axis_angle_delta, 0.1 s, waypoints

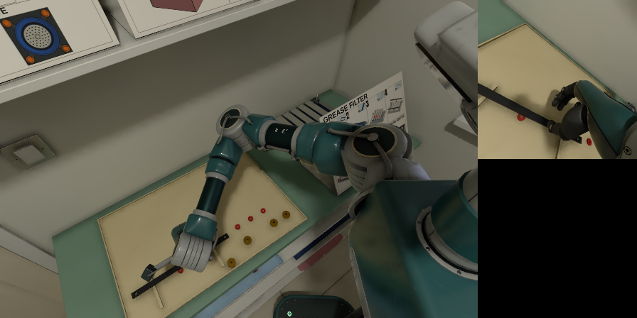R 474 -162 917, -1 0 -100, 53 -85 0, 27, tips 15 26 124, 23 68 125, 7 67 125, -10 40 66, -21 39 59. Base. Camera 259 112 1649, 8 -65 -76, -100 -4 -7

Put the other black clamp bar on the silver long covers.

position: 2.2 2.9 -1.8; rotation: 0.07 -0.08 0.99 2.6; gripper: 2.7; thumb: 0.0 -0.1 0.0; index: 0.0 0.0 0.0; middle: 0.0 0.0 0.0; ring: 0.0 0.0 0.0; little: -0.1 0.1 -0.1
base: 0.0 0.0 0.0
